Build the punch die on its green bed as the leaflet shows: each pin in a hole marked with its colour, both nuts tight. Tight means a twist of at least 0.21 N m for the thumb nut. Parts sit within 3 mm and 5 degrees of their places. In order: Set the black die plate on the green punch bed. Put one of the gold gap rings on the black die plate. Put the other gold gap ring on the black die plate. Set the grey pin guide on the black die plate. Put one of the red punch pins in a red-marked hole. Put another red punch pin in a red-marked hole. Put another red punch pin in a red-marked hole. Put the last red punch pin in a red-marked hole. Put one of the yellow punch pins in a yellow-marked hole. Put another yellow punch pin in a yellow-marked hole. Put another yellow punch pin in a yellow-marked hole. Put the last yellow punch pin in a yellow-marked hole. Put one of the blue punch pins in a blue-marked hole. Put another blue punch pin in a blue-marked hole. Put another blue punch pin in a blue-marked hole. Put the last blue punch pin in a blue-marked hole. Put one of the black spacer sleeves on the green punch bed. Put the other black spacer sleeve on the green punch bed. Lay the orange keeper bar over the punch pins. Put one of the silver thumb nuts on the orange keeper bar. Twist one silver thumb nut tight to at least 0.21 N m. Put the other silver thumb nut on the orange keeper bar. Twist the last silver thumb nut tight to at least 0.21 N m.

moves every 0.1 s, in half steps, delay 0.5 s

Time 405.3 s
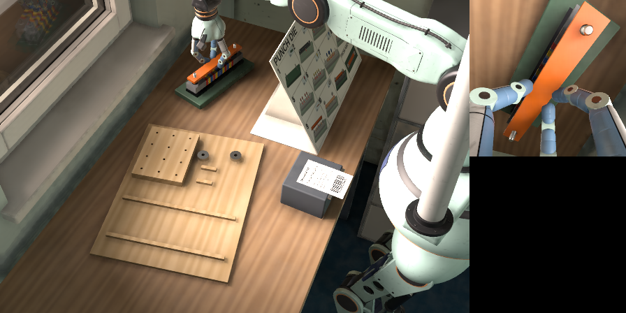C548 R487763582507600499422507562023t500471647i510509644m487509643e548678530

Rt500493499i512505501m490505501
Rt500492499i519508502m485507502
Rt500497500m488506503
Rt500503500i510504502
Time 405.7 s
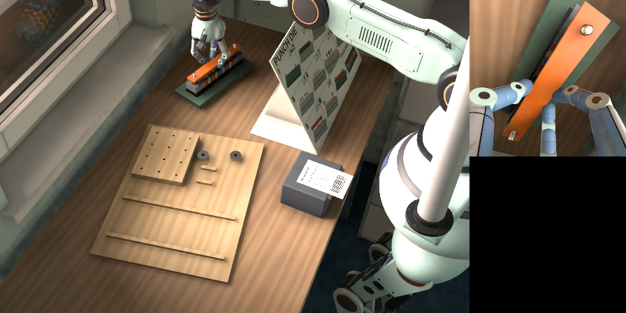C548 R487763582507600499422507562024t500470647i510509644m487509643e548679530

R500490497i503501501
R500466494500496500500
R494436486499490501500
R492410470499482501500i500499500
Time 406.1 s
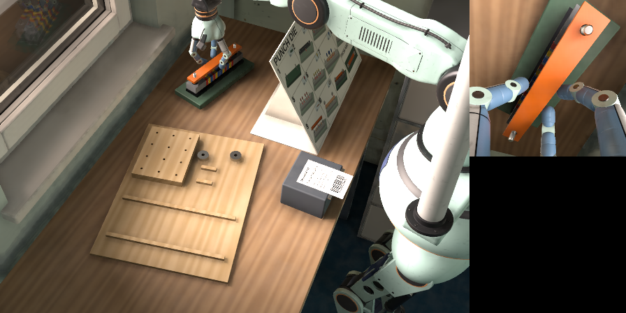C548 R487763582507600499422507562042t500463647i520514645m478513644e548679530

R492398453499476501500
R493394438499470501500
R496398424496464502500
R501406412496462502500
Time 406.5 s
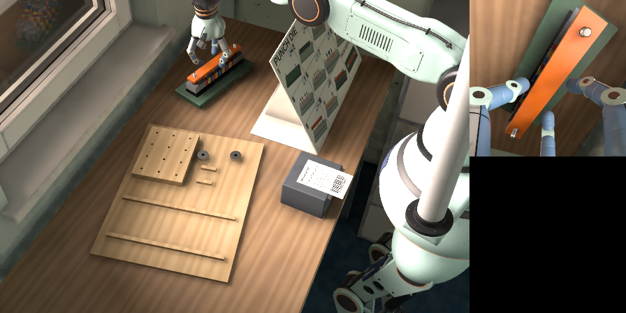C548 R487760581507600499422507562052t500466647i529518646m471517646e548675530

R505420402497460503500
R509432392499456501500
R515450387497456500500
R517470381496456502500
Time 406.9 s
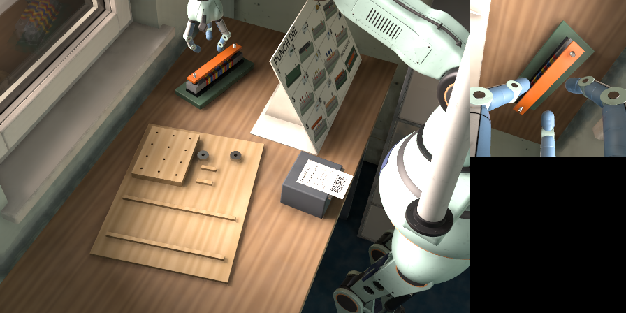C548 R485739572506600499412505547051t500466647i529517646m471517646e550654524

R523490375496454502500
R527514376497454500500
R529536386499454501500
R532560395499454501500
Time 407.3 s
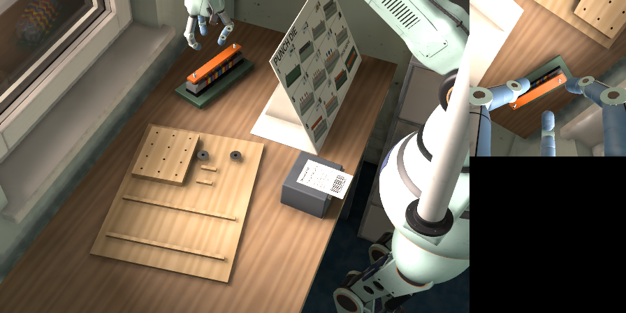C548 R486721551504600500402504518051t500466647i529517646m471517646e555631511

R533580410499456501500
R531596433497458503500
R530608451497460503500
R528618471499462501500
